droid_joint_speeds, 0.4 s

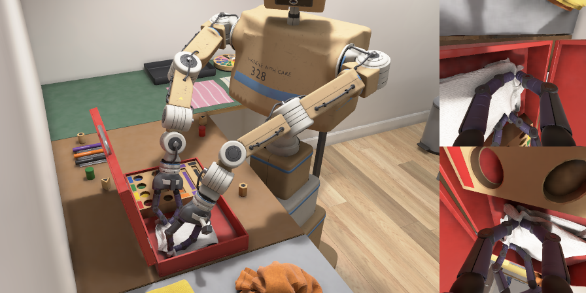R joints 84 -10 -119 37 -42 4 -10, 593 -34 31, 42 21 -88, -85 42 -31, 0, tips 0 3 144, 0 20 145. L joints 78 -16 -141 13 -27 23 -52, 644 66 33, 49 -23 -84, 75 -38 54, 0, tips 0 13 146, 0 -4 145. Torso joints 503. Base. Camera 1200 677 905, -64 -53 -55, -64 77 1

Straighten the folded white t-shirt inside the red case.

[0.02, 0.07, 0.05, 0.22, -0.02, -0.15, 0.07, 1.00, 0.000, 0.000, 0.000, 0.000, 0.000, 0.000, -0.01, 0.12, 1.08, 0.06, -0.49, -0.56, -0.95, 1.00, 0.000, 0.000, 0.000, 0.000, 0.000, 0.000, -0.003, 0.000, 0.000, 0.000]
